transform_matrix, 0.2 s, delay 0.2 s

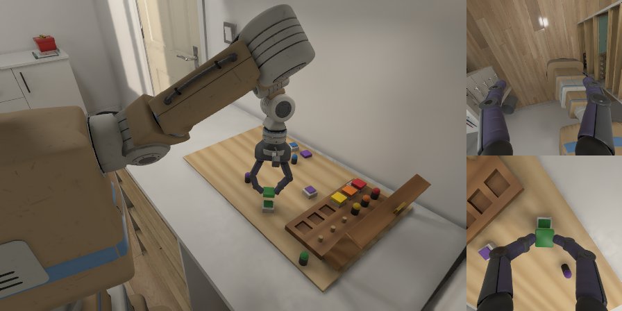R 24 -576 66, -14 10 -98, 47 88 2, 25, tips 0 -21 145, 0 21 145. L 454 279 249, 0 0 -100, 0 -100 0, 126, tips 0 75 146, 0 -74 147. Base. Camera -452 -269 577, 75 -32 -58, -40 -92 -1
right matrix: -0.871 0.470 -0.140 0.024 0.460 0.882 0.101 -0.576 0.171 0.023 -0.985 0.066; gripper: 0.025; thumb: 0.000 -0.021 0.145; index: 0.000 0.021 0.145
left matrix: 1.000 0.000 -0.003 0.454 0.000 -1.000 0.002 0.279 -0.003 -0.002 -1.000 0.249; gripper: 0.126; thumb: 0.000 0.075 0.146; index: 0.000 -0.074 0.147
base: 0.000 0.000 0.000

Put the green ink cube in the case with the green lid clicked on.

right matrix: -0.870 0.470 -0.147 0.008 0.460 0.882 0.098 -0.568 0.176 0.018 -0.984 0.054; gripper: 0.010; thumb: 0.000 0.008 0.131; index: 0.000 -0.021 0.122
left matrix: 1.000 0.000 -0.003 0.453 0.000 -1.000 0.001 0.279 -0.003 -0.001 -1.000 0.249
